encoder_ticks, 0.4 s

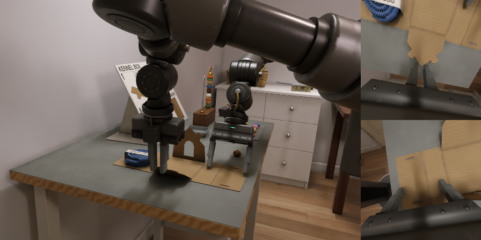R joints 99 12 -112 114 -38 1 -91, 406 49 17, -10 49 -87, 98 20 0, 90. L joints 112 38 -116 113 -67 11 86, 494 253 63, 3 -9 -100, -98 -21 -1, 14. Torso joints 617. Camera 112 774 346, 51 -82 -25, -84 -54 4
3171,2182,779,3342,1611,2056,1014,90,3322,2483,731,3336,1285,2177,3024,14,617

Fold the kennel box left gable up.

3163,2176,772,3333,1611,2053,1002,90,3320,2493,738,3332,1296,2184,3016,14,616
